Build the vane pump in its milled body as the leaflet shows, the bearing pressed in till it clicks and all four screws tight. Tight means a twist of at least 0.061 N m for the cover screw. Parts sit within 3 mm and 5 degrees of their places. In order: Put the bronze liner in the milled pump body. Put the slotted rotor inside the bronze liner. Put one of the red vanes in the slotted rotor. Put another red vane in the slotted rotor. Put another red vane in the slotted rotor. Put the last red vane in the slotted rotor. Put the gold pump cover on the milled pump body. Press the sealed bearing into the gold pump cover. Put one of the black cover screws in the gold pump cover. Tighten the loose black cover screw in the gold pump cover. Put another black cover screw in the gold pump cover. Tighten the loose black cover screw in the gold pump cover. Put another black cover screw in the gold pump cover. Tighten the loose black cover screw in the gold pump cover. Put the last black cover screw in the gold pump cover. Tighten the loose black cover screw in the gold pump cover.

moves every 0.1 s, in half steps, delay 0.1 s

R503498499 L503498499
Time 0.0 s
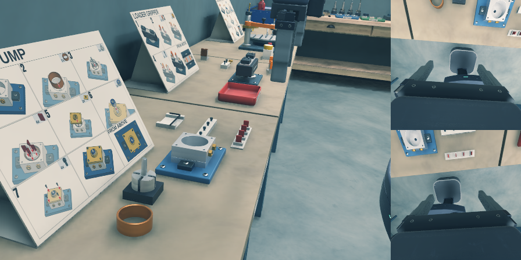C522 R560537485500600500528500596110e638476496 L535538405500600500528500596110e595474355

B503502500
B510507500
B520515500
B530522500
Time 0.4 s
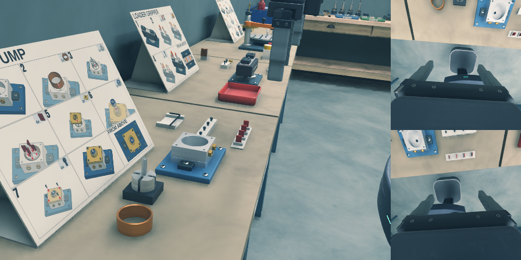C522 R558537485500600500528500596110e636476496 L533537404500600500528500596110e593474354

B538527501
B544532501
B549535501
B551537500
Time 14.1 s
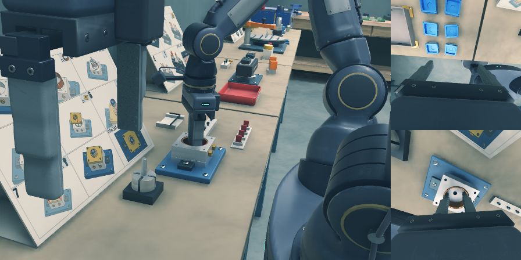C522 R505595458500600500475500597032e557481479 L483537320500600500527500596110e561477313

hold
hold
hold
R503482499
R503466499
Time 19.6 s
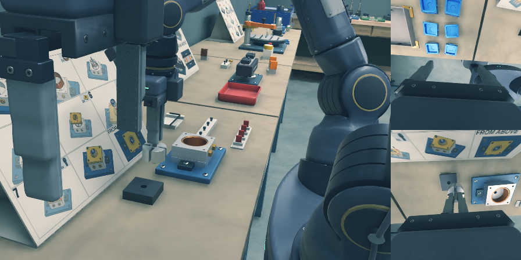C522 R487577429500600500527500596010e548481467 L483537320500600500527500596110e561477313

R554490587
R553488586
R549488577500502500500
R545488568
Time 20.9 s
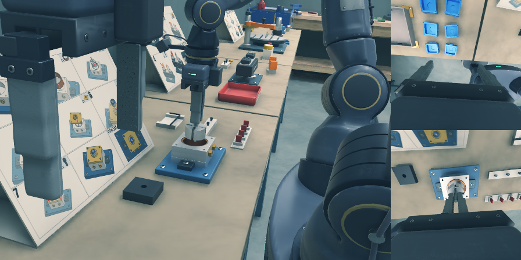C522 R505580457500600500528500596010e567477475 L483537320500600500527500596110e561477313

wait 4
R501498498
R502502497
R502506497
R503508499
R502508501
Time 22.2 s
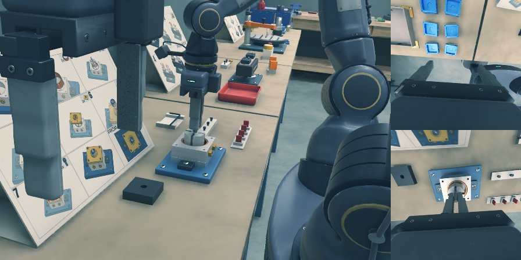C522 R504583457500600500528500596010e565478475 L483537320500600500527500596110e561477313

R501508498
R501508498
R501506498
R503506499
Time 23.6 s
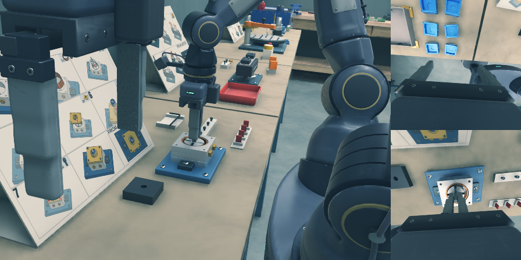C522 R504589457500600501528499596012e561479475 L483537320500600500527500596110e561477313

hold
hold
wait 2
R503482499
R504466498
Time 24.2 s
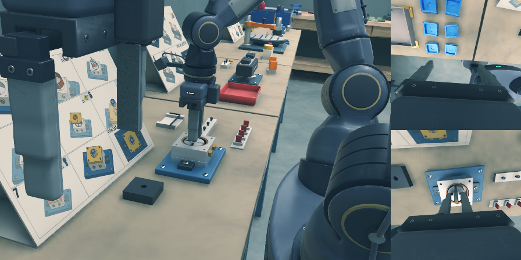C522 R505589457500600501528499596023e562479475 L483537320500600500527500596110e561477313

R504456498
R506456501500500500503
R513466513
R527480526500500500497
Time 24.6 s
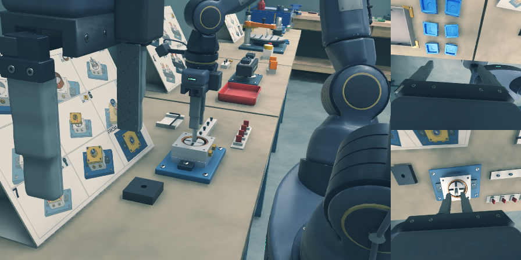C522 R505581457500600501528499596023e567477475 L483537320500600500527500596110e561477313

R544502539
R559518550500500500496
R565526559
R568528565500498500500
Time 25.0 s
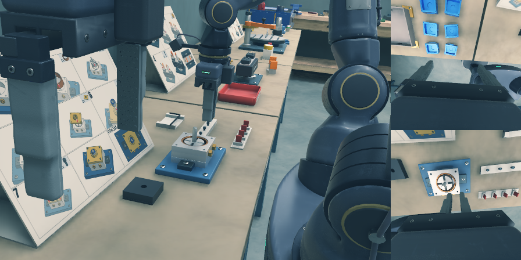C522 R515581466500600501528499596019e579476475 L483537320500600500527500596110e561477313

R566532564
R565536563
R555534555500500500500
R544528543500500500503
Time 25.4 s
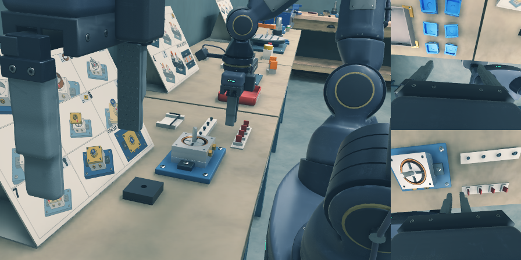C522 R529589480500600500527500596019e585475474 L483537320500600500527500596110e561477313

R528526527
R514526511
R505518503500500500495
hold
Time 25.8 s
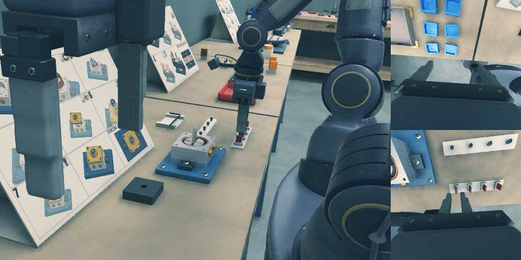C522 R534594485500600500527500596022e584476475 L483537320500600500527500596110e561477313

hold
R503498499500500500505
hold
hold
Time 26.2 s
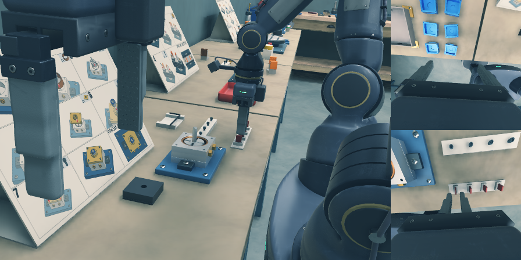C522 R534595485500600500527500596016e583476475 L483537320500600500527500596110e561477313

hold
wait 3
R498506499
R498514499
R498516499
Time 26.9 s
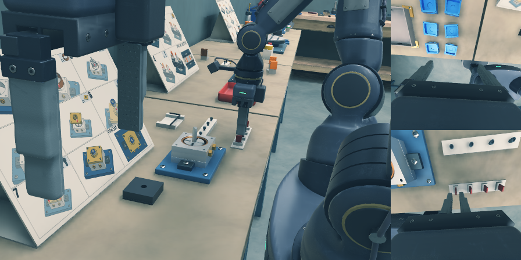C522 R534596485500600500527500596017e582476476 L483537320500600500527500596110e561477313

R500514500
R502508501
hold
R500500500
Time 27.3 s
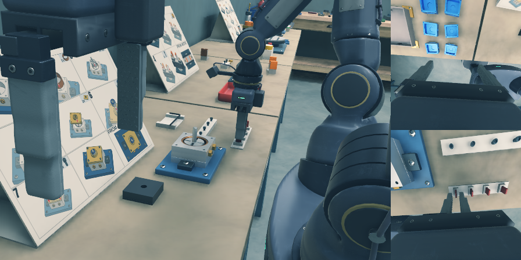C522 R534598485500600500527500596017e580477477 L483537320500600500527500596110e561477313

R500500500502500501484
hold
hold
hold
hold
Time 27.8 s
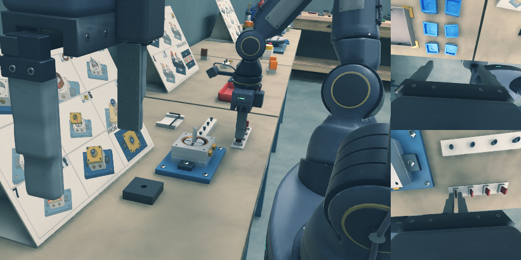C522 R534598485500600500527500596004e580477477 L483537320500600500527500596110e561477313

hold
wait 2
R501484498
R499466497
R494448491
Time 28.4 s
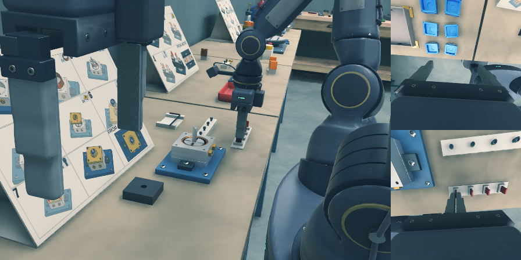C522 R534597485500600500527500596003e581476476 L483537320500600500527500596110e561477313

R483440482
R465446462
R449458441
R442468430
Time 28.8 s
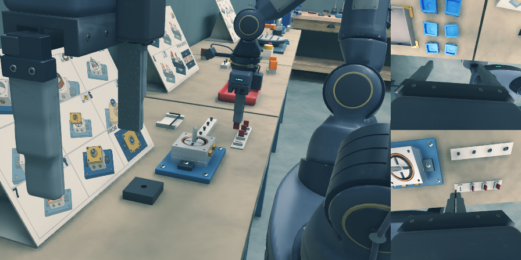C522 R529585481499600501527500596003e588475473 L483537320500600500527500596110e561477313

R442474427
R447482430
R448488431
R460498447
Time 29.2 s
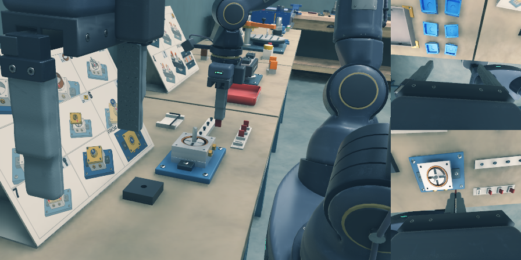C522 R517580465500600501527499596003e580475474 L483537320500600500527500596110e561477313

R469510462
R484522481
R494528491
R501518498
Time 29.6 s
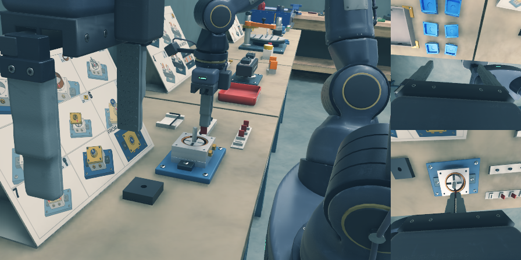C522 R509582456500600501527500596003e570476475 L483537320500600500527500596110e561477313

R502506501
hold
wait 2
R502500501
R500504500499500502500
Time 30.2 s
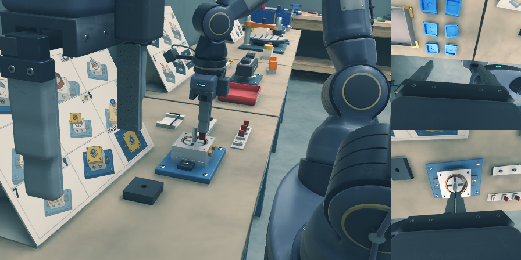C522 R509584456500600500527500596003e568477475 L483537320500600500527500596110e561477313

R502508501
R503510502e495504509
R503510502
R502508501
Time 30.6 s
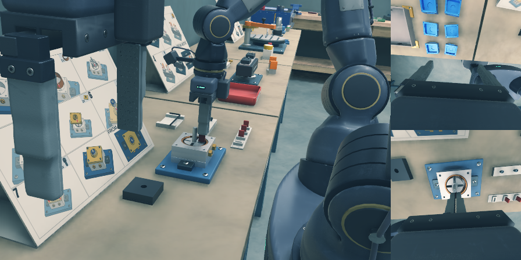C522 R509586456499600500527500596003e567477476 L483537320500600500527500596110e561477313

R502508501
R503510499
R503510499
R503510499
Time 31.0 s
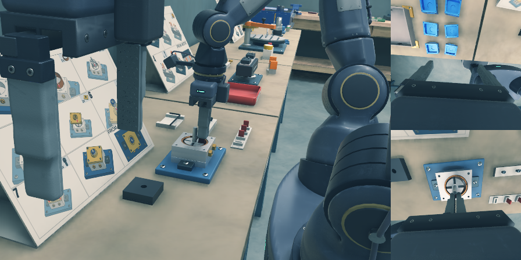C522 R509588456499600500527500596003e565478476 L483537320500600500527500596110e561477313

R503510499
R501510498
hold
R502500501
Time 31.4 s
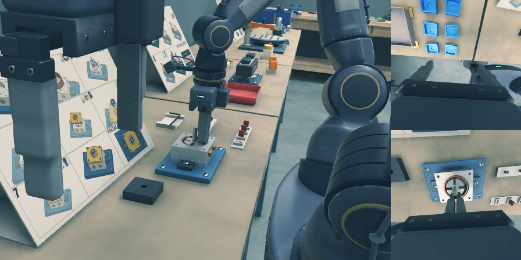C522 R509591456499600500527500596003e563478476 L483537320500600500527500596110e561477313

hold
hold
R503500499500500500514
R503500499500500500509
hold
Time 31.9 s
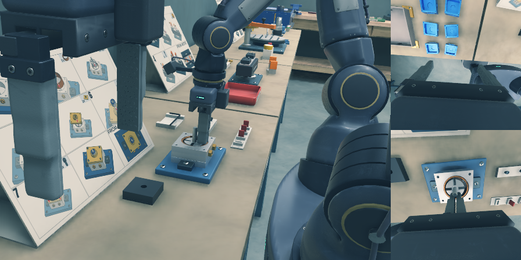C522 R509591456499600500527500596004e563478476 L483537320500600500527500596110e561477313

hold
hold
hold
hold
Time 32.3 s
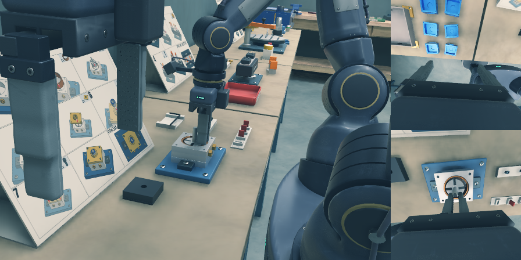C522 R509591456499600500527500596012e563478476 L483537320500600500527500596110e561477313

hold
R500482500
R502466501
R510454511
R520452521
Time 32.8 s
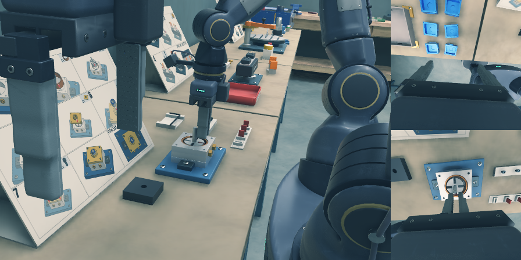C522 R509586456499600500527500596012e566478476 L483537320500600500527500596110e561477313

R528466538
R535488554501500498505
R544506569
R551514578500500500503
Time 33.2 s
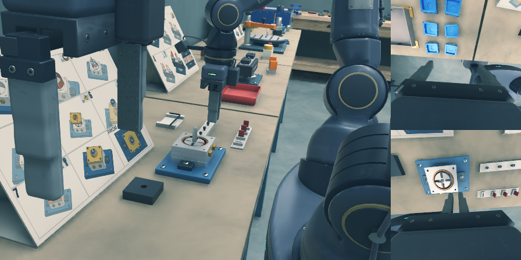C522 R515581466499600500527500596012e577476475 L483537320500600500527500596110e561477313

R556518581
R555518576
R555518576501500498500
R552520572
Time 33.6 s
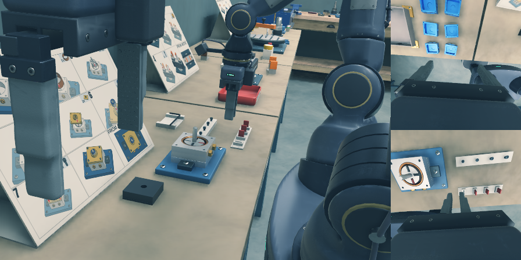C522 R527585483499600500527501596015e586475474 L483537320500600500527500596110e561477313

R542526558
R528532543
R516534524
R506532509
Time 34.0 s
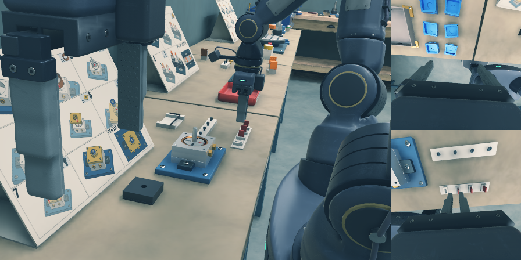C522 R535591495500600500527500596015e586476474 L483537320500600500527500596110e561477313

R504520500
hold
hold
hold
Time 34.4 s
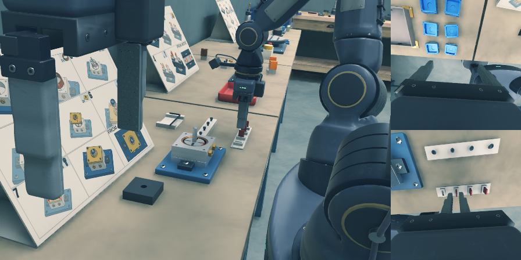C522 R535595495500600500527500596015e583476477 L483537320500600500527500596110e561477313

R500506500
R499514502
R502518501
R503516499
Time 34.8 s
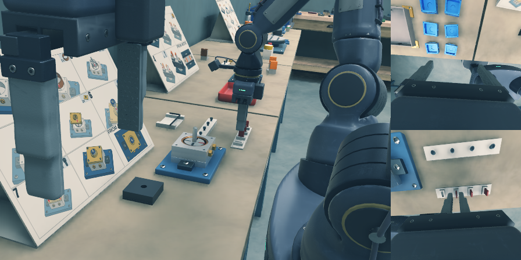C522 R535597495500600500527500596015e581477477 L483537320500600500527500596110e561477313

R503510499
hold
hold
R500498500500500500485
hold
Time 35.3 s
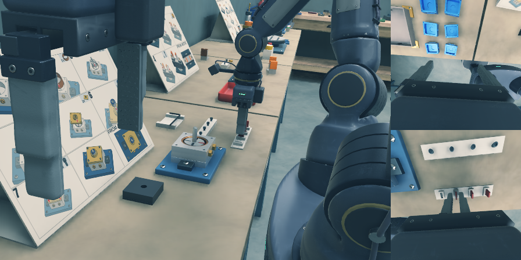C522 R535599495500600500527500596015e579477479 L483537320500600500527500596110e561477313

hold
hold
R503500499
hold
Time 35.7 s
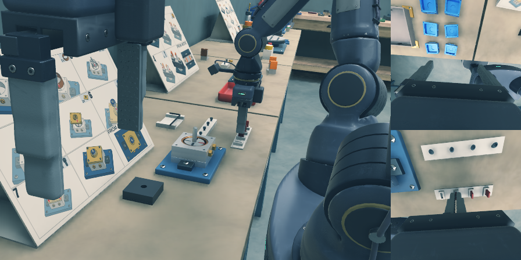C522 R535599495500600500527500596003e579477479 L483537320500600500527500596110e561477313

hold
hold
R501482498
R498466496
R489454487
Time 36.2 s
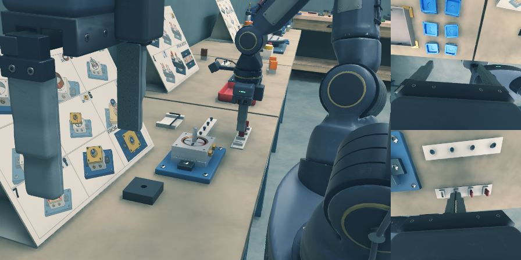C522 R535595495500600500527500596003e582476477 L483537320500600500527500596110e561477313

R478450475
R459456456
R444468442
R436472435
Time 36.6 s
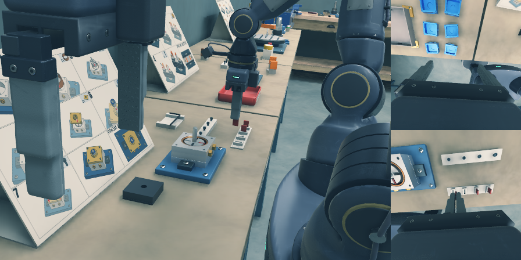C522 R526586486500600500527499596003e584476475 L483537320500600500527500596110e561477313

R434472432
R435470430
R438470429
R442470434
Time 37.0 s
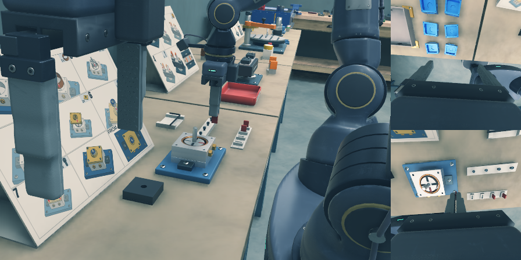C522 R512579471500600500527500596003e576476476 L483537320500600500527500596110e561477313

R444472438
R453484450
R468500464
R482514480
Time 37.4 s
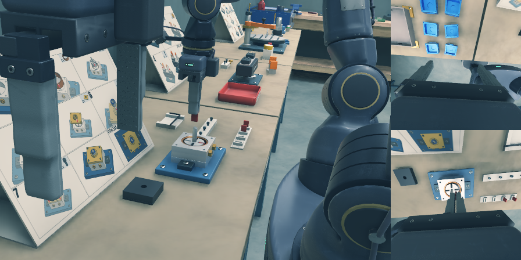C522 R501576459501600500527500596003e567477475 L483537320500600500527500596110e561477313

R493522493
R500516500
hold
hold
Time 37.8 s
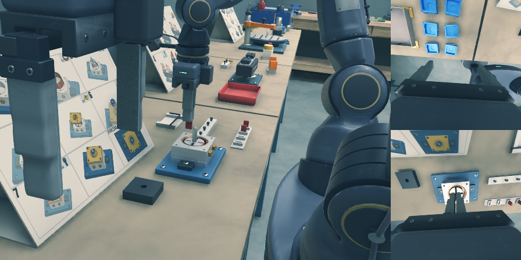C522 R500579459500600500527500596003e564478476 L483537320500600500527500596110e561477313

hold
R502502501
R500506500497498501500
R501508498
R501510498
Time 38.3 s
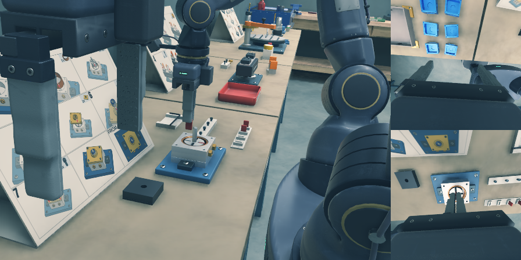C522 R500580459500600499526501596003e563478476 L483537320500600500527500596110e561477313

R502510501
R502510501
R502510501
R502510501
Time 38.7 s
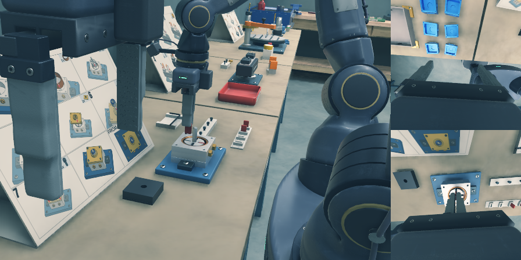C522 R500582459500600499526501597003e562479476 L483537320500600500527500596110e561477313

R503510499
R503508499
R503508499
R503510499
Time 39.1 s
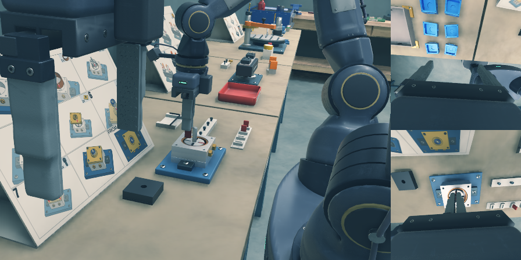C522 R500585458500600499526501597003e560479476 L483537320500600500527500596110e561477313

R502510501
R502508501
R503506499
R504506500
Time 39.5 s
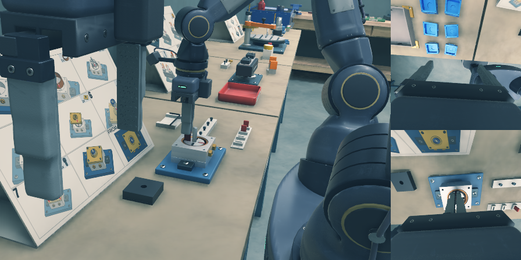C522 R500587458500600499526501597003e559480476 L483537320500600500527500596110e561477313

R503508499
R503510499
R503510499
R503512499
